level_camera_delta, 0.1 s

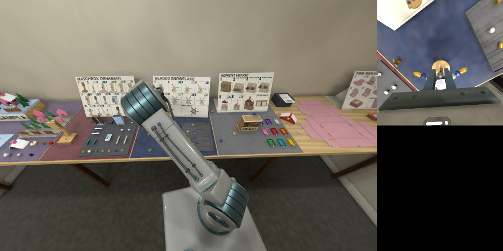R -201 610 562, 0 100 0, 88 0 -47, 20. Base. Camera 712, 0 75 66, 100 0 0

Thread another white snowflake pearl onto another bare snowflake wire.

R500500500500500500509
